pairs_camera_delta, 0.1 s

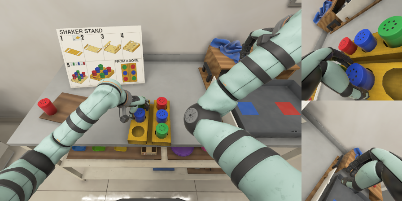R 291 -128 422, 1 54 84, 5 -84 54, 12, tips 13 27 104, 17 52 106, 3 52 105. L -47 53 584, 0 65 76, -76 49 -42, 64, tips 12 -1 104, 17 -77 105, 3 -77 105. Base. Head 0 42. Camera 1368, 0 -65 -76

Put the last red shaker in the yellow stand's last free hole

R: position x=+0 y=+0 z=+0 grip=+1 thumb thumb_x=+0 thumb_y=-1 thumb_z=+0 index index_x=+0 index_y=+0 index_z=-1 middle middle_x=+0 middle_y=+1 middle_z=+0 | L: position x=-4 y=-19 z=-21 rotation rx=-0.1 ry=-0.5 rz=-0.6 grip=+1 thumb thumb_x=+0 thumb_y=+0 thumb_z=+0 index index_x=+0 index_y=-1 index_z=+0 middle middle_x=+0 middle_y=+0 middle_z=+0 | base forward=+0 left=+0 turn_left=+0.0
